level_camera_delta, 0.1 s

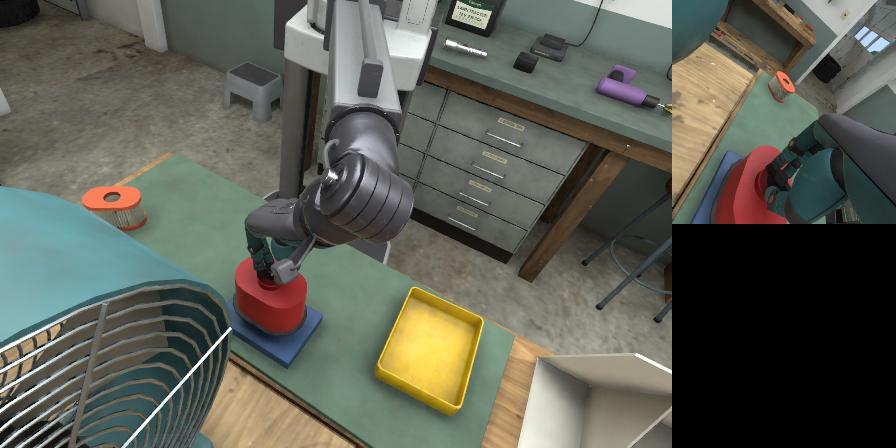R -30 455 352, 0 100 0, -73 0 68, 17, tips 15 30 122, 24 62 123, 6 62 123, -9 31 78, -18 32 70. Camera 610, 9 71 70, 99 -13 0

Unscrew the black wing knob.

R500500500500500500494t500505500i500500500m500495500r500500499l500500501
